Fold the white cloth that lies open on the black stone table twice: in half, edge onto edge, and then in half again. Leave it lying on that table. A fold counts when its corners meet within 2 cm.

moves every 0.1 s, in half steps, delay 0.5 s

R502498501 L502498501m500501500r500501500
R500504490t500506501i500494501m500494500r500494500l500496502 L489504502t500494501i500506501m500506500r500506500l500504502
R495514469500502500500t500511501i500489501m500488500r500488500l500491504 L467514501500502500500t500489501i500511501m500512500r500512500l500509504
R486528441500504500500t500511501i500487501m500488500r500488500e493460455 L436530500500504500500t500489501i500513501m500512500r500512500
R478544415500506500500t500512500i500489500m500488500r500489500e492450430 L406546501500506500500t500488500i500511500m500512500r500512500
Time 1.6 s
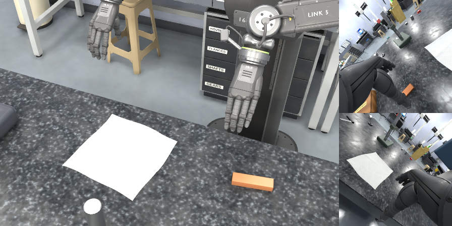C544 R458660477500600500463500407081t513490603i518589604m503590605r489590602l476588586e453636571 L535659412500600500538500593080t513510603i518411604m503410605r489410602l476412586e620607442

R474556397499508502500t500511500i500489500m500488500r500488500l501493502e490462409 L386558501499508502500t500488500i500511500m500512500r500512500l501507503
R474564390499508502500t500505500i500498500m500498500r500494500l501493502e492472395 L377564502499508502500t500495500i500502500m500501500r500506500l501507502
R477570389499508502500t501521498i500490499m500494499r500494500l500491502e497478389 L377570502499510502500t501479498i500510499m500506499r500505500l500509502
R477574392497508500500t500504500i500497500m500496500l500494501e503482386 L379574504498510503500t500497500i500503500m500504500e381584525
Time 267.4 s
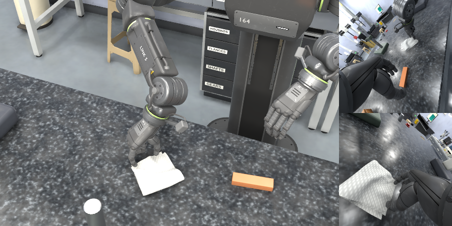C544 R483703416514599505410515460029t512513604i517574605m505536563r492534555l482533550e477631492 L563671414500600500585500553049t513492604i518430605m503430605r490430602l477428592e656635441

R497496498508512476500
hold
hold
hold
R500502503501500498500
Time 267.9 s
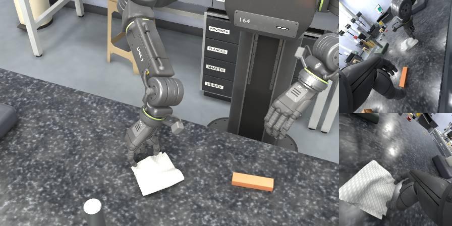C544 R483702415525596509410526466029t512514604i517574605m505536563r492534555l482533550e478633491 L563671414500600500585500553049t513492604i518430605m503430605r490430602l477428592e656635441

hold
hold
hold
Rt502511500
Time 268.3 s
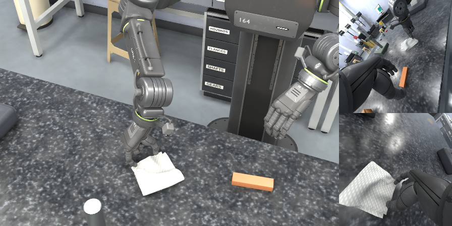C544 R483701414532594510411534471029t512514604i517574605m505536563r492534555l482533550e478633491 L563671414500600500585500553049t513492604i518430605m503430605r490430602l477428592e656635441

Rt501513501
Rt501513500
Rt501511500
hold
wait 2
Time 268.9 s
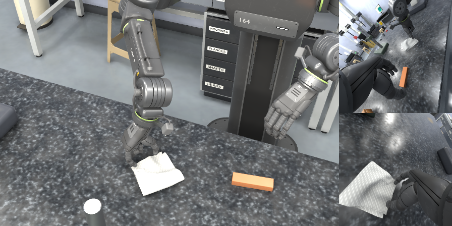C544 R483701414533594510411534471028t512515604i517574605m505536563r492534555l482533550e478634491 L563671414500600500585500553049t513492604i518430605m503430605r490430602l477428592e656635441

hold
hold
R505506504496500512500
R506510505494500525500
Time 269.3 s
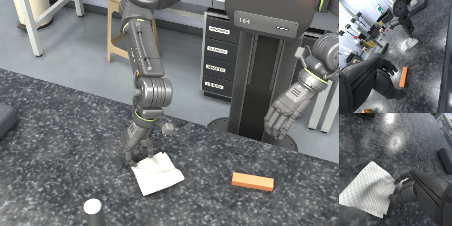C544 R483701414533594510411534471012t514531605i517574605m505536563r492534555l482533550e478634491 L563671414500600500585500553049t513492604i518430605m503430605r490430602l477428592e656635441

R511512505489500536500
R511514505488500541500
R509514504487500538500
R506514505490500535500e523490485
R505512504491500526500
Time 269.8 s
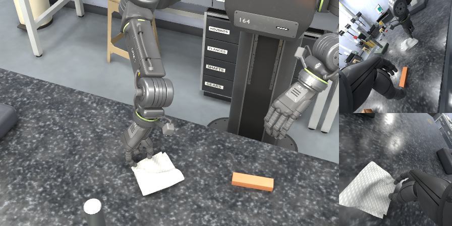C544 R483702414528596509409529471011t514532605i517573605m505536563r492534555l482533550e479633491 L563671414500600500585500553049t513492604i518430605m503430605r490430602l477428592e656635441

R503510502493498520500
hold
hold
R498506503500500503500
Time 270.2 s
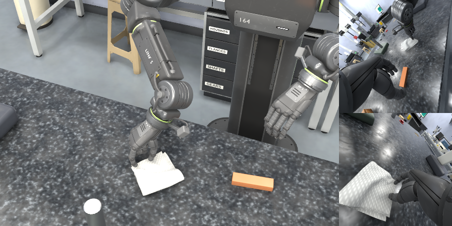C544 R484703415509600503405510470011t514532605i517573605m505536563r492534555l482533550e480631490 L563671414500600500585500553049t513492604i518430605m503430605r490430602l477428592e656635441

hold
hold
hold
R499506502501500498500
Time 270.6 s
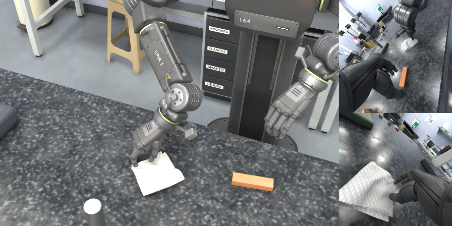C544 R484704415499600499405499469011t513532605i517574605m505536563r492534555l482533550e483630488 L563671414500600500585500553049t513492604i518430605m503430605r490430602l477428592e656635441

R499506502501500496500
R499504502502500494500
hold
R498504503
hold
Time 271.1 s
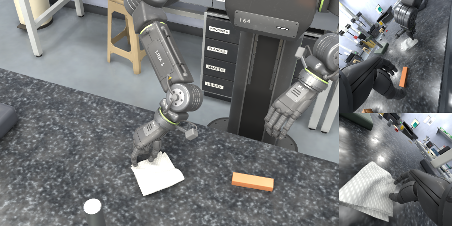C544 R484704415498600500405498469011t514532605i517574605m505536563r492534555l482533550e483630488 L563671414500600500585500553049t513492604i518430605m503430605r490430602l477428592e656635441

hold
hold
hold
hold
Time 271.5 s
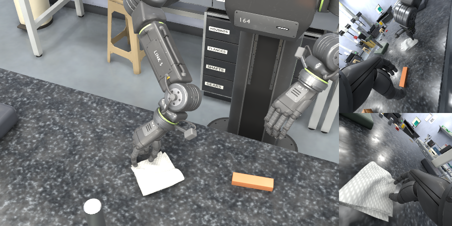C544 R484704415501600500405501469010t513532605i517574605m505536563r492534555l482533550e483630488 L563671414500600500585500553049t513492604i518430605m503430605r490430602l477428592e656635440

hold
R499506502501500498500
R499504502502500497500
hold
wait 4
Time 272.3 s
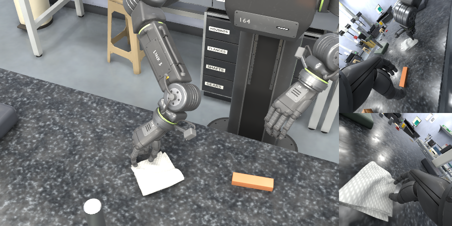C544 R484704415501600501405501469011t514532605i518574605m505536563r492534555l482533550e483630488 L563671414500600500585500553049t513492604i518430605m503430605r490430602l477428592e656635441

Rt500491500
hold
hold
hold
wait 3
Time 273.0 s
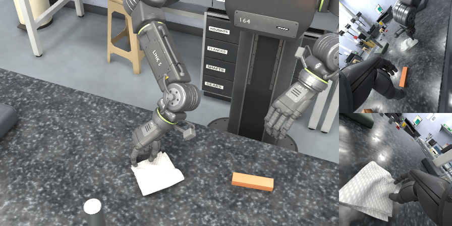C544 R484704415502600501405502469013t514530604i518574605m505536563r492534555l482533550e483630488 L563671414500600500585500553049t513492604i518430605m503430605r490430602l477428592e656635441

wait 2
R500506503496500505500
R500506503495500511500
R502504504490500520500
R505502504490498527500
R506500505488500533500
R506500505487500538500
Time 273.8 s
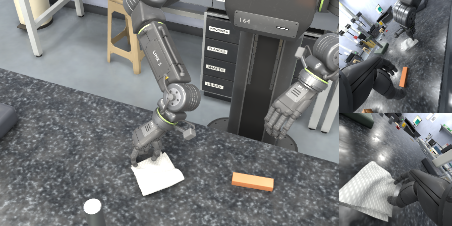C544 R484704415502600501405502469019t514524604i518574605m505536563r492534555l482533550e483630488 L563671414500600500585500553049t513492604i518430605m503430605r490430602l477428592e656635441

R505500504487500538500e538500475
R505500504490500535500e543496475
R502500504492500524500
R500502503
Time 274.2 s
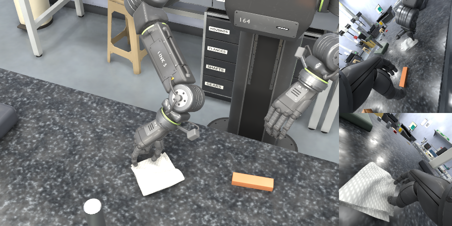C544 R484704415491600496405490469019t514524604i517574605m505536563r492534555l482533550e485629487 L563671414500600500585500553049t513492604i518430605m503430605r490430602l477428592e656635441

hold
hold
hold
R499500502500500500500
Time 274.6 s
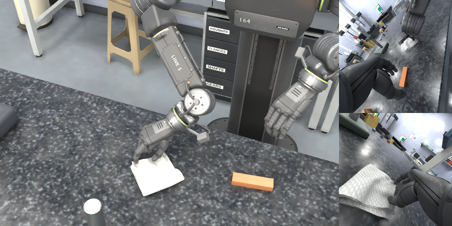C544 R485704415474596491408473470018t514525604i517574605m505536563r492534555l482533550e489628484 L563671414500600500585500553049t513492604i518430605m503430605r490430602l477428592e656635441

hold
hold
hold
hold
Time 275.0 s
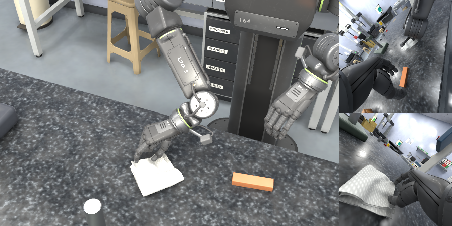C544 R485703415469594489410467471018t513525604i517574605m505536563r492534555l482533550e491628483 L563671414500600500585500553049t513492604i518430605m503430605r490430602l477428592e656635441

R499496502
R499494502
R498488503
R499484504500498500500e503484502
R499482504501492498500t500499500
R500482503502484497500
R498482503505472496500
R498482503506462495500
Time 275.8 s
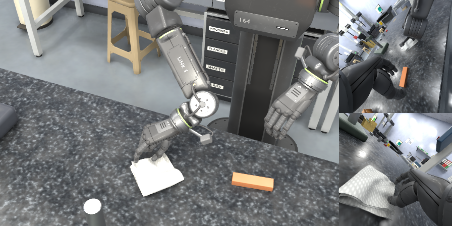C544 R485703415469594489410467471019t513524604i517574605m505536563r492534555l482533550e491627483 L563671413500600500585500553049t513492604i518430605m503430605r490430602l477428592e656635441

R495482506507456493500
R494482508507454493500
R496482509507452493500
R495482511507452493500e442494549
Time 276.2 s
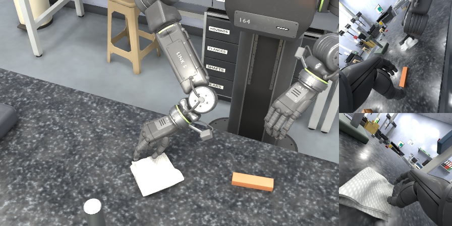C544 R485700415471595488412468464020t513523604i517574605m505536563r492534555l482533550e490624485 L563671414500600500585500553049t513492604i518430605m503430605r490430602l477428592e656635441

R493484513510452493500e436506555
R492486514510452493500e433516558
R488488516507452493500e437520560
R488490516507452493500e439526560
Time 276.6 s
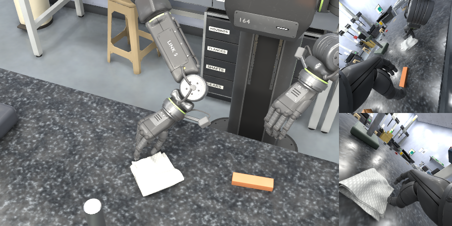C544 R484698416477596486423473443020t513523604i517574605m505536563r492534555l482533550e482619491 L563671414500600500585500553049t513492604i518430605m503430605r490430602l477428592e656635441

R488494516507452493500e445528559
R490496517507454493500e450532555
R489498519509454491500e457530553
R489500519509454491500e463530547
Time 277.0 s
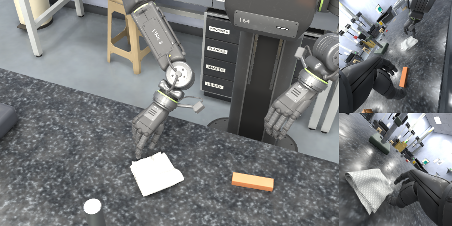C544 R484695417484598486440480423020t513523604i517574605m505536563r492534555l482533550e472620500 L563671414500600500585500553049t513492604i518430605m503430605r490430602l477428592e656635441

R488500516507456493500
R491498513505462494500
R493500510504470495500
R497500508502476497500e493508510
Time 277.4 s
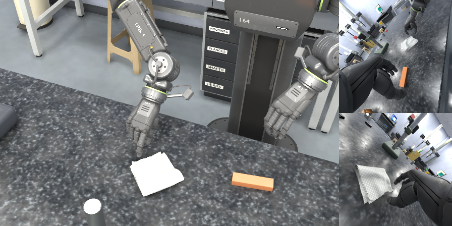C544 R482695420492599488461485409020t513523604i517574605m505536563r492534555l482533550e464625510 L563671414500600500585500553049t513492604i518430605m503430605r490430602l477428592e656635441

R498500506e495508506
Re498506503
hold
R500498503
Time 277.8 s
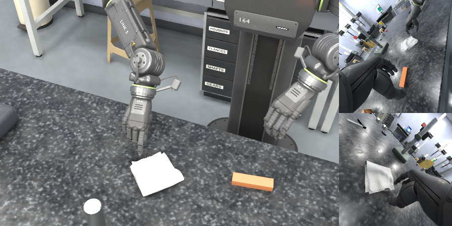C544 R481695422498599490482490402020t513523604i517574605m505536563r492534555l482533550e460627515 L563671414500600500585500553049t513492604i518430605m503430605r490430602l477428592e656635441

hold
hold
R497478508t499484500i495497500
R493456517t499479500i495503500
